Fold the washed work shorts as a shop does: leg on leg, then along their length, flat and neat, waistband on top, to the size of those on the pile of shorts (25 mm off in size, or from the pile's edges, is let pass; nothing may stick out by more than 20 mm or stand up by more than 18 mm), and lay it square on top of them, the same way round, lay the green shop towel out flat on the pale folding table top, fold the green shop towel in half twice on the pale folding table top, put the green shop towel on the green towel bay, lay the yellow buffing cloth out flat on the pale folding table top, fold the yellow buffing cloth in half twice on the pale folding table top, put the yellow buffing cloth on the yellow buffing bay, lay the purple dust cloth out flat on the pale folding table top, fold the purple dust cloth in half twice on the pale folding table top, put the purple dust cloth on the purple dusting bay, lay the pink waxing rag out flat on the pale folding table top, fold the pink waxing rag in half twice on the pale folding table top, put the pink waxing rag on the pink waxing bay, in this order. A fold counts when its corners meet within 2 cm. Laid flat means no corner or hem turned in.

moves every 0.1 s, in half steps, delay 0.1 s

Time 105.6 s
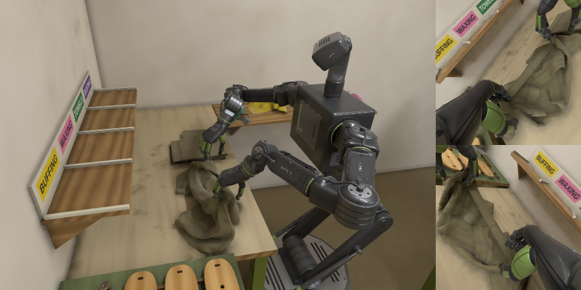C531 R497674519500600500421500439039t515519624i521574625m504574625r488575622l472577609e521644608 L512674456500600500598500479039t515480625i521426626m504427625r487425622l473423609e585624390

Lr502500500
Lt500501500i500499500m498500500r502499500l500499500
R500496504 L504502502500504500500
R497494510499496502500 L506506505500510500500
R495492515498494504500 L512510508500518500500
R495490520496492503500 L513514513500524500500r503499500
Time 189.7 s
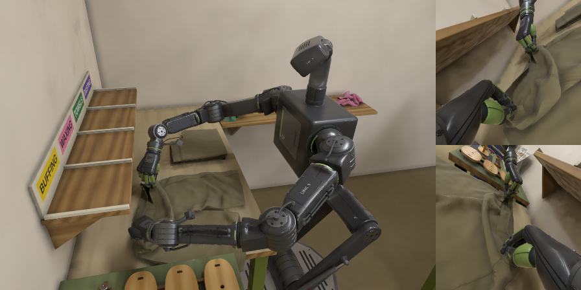C531 R434698499495599491478490403000t518561616i525549623m505544621r490543556l478542551e496651576 L443698428477595521570531436000t514458624i524453625m506452625r490457556l478458551e542646392

R487478525496498507500 L502482501
R484480528495498509500 L502482501
R482482531497500510500m499491495 L502484501e497486501
R478482534498500508500 L504484502
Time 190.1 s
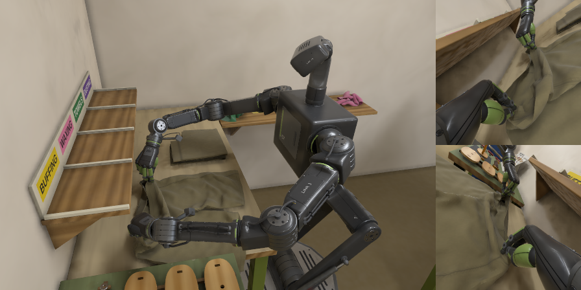C531 R430694504489599488479486403000t518561616i525549623m505544621r490543556l478542551e497651580 L443695428477595521570531436000t514458624i524453625m506452625r490457556l478458551e542644392

R477484533498498508500 L504484500
R479490532496498507500m499491494 L505488498
R484492528496500507500t501514490 L503488499
R487496525 L502490501
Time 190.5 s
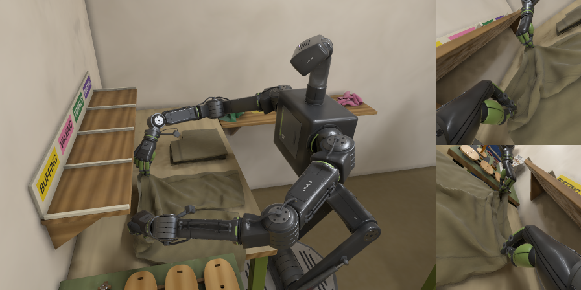C531 R426692510485598486481483403000t518561616i525549623m505543621r490543556l478542551e497650581 L443693428477595521570531436000t514458624i524453625m506452625r490457556l478458551e543643391

R492496516 L502492501
R497498505499500502500
R502498501
hold
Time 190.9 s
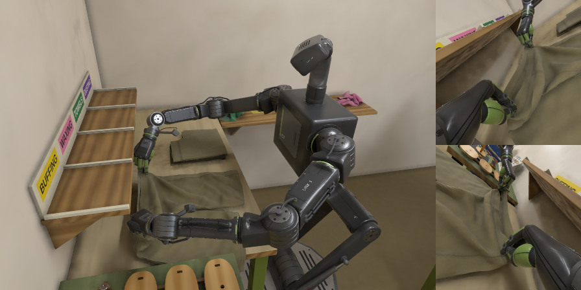C531 R424692512483597485481482403000t518561616i525548623m505543621r490543556l478542551e498650582 L443692428477595521570531436000t514458624i524453625m506452625r490457556l478458551e542642391

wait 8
L502496501
R501496503 L502494501
R501496507 L500494500
R500494509 L500494500
R499496511t501513491 L501494498
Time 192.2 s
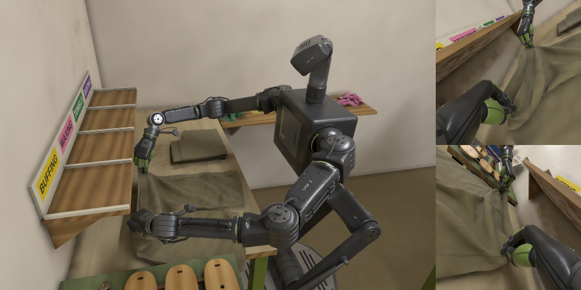C531 R424692513483597485481482403000t518562616i525548623m505543621r490543556l478542551e498650582 L443692428477595521570531436000t514458624i524453625m506452625r490457556l478458551e542642391

R498494513 L501494498
R499494515499500502500 L501494498
R499494515 L501492498
R497496514
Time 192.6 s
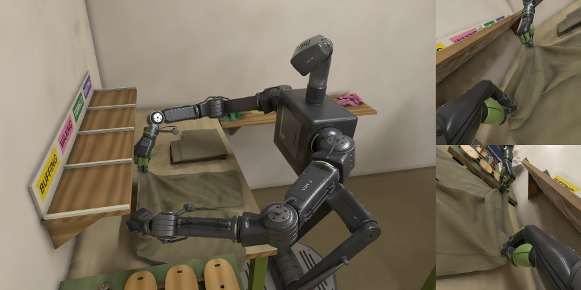C531 R423691515483597485482482403000t518562616i525548623m505543621r490543556l478542551e498650583 L442691428477595521570531435000t514458624i524453625m506451625r490457556l478458551e542642391

R496494516500502500500 L500496496
R496494516t501513491 L501496494
R497494519 L501494494
R497494519499502502500
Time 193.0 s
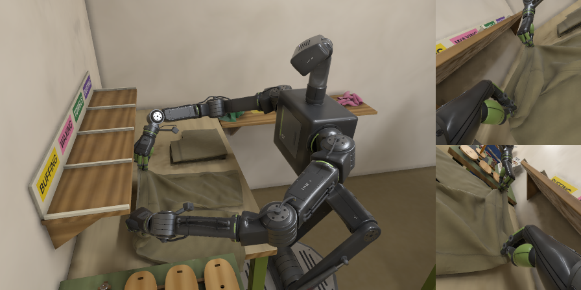C531 R423691516483597484482481404000t518562616i525548623m505544621r490543556l478542551e498650584 L442690429477595521570531435000t514458624i524453625m506451625r490457556l478458551e541642391

R502498501500500500500 L502498501500500500500
R504502497
R502500501500502500500
hold
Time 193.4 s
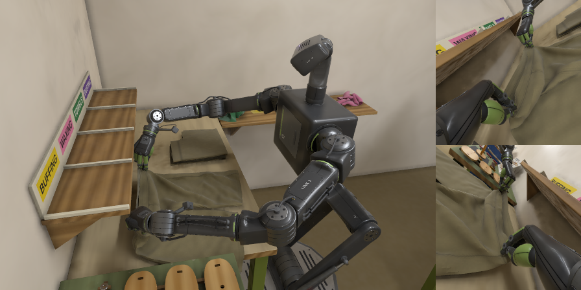C531 R423691516483597484482481404000t518562616i525548623m505544621r490543556l478542551e498650583 L442690429478595521569531435000t514458624i524453625m506451625r490457556l478458551e541642392

hold
hold
L504498497
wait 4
R496502503499502502500 L498502495499498502500
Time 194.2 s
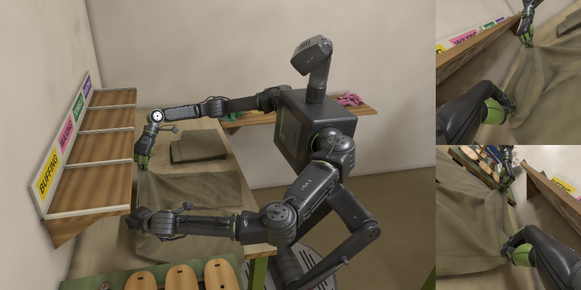C531 R423691516483597484482480404000t518562616i525548623m505544621r490543556l478542551e498650584 L442690429478595521569531435000t514458624i524453625m506451625r490457556l478458551e541642392

R491506500499506502500 L493506492496496503500
R483512498499508502500 L488514494496494504500
R479516498498508504500 L484520496495492506500
R481520497498510504500 L485522495493490505500
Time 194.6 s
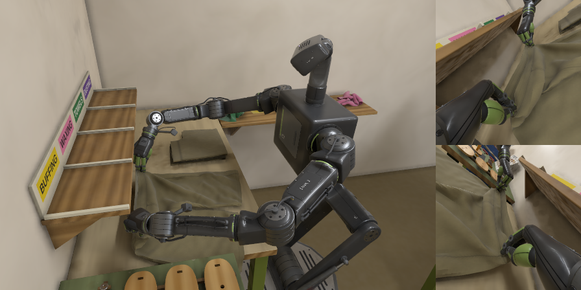C531 R420693515481597483478479405000t518562616i525548623m505544621r490543556l478542551e498651582 L439693429475595518570531436000t514458624i524453625m506451625r490457556l478458551e540642393

R486522497498510504500 L489522495493490505500
R488524501498508504500 L493526496495492506500
R492526503498506504500 L497530496495494506500
R496528504498506504500 L497530496496494504500
